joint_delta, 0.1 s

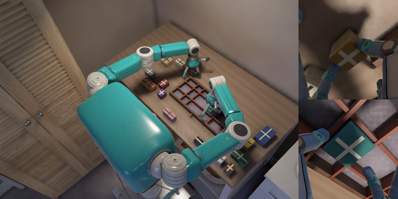R joints 74 26 -68 76 77 -89 -27, 504 -76 67, 0 0 -100, 1 100 0, 67, tips 0 -40 123, 95 0 110, 0 40 123, -96 0 109. L joints 77 23 -69 34 -99 81 -65, 621 209 41, 0 0 -100, -1 -100 0, 35, tips 0 24 123, 75 0 122, 0 -24 123, -76 0 122. Torso joints 454. Base. Camera -121 -517 1261, 27 50 -82, 77 -62 -13

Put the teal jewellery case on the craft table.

R499500481497504519501484t500511500i501500499m500490500r500500500 L500499500496500499497485t500498499i500500500m500505499r500500500
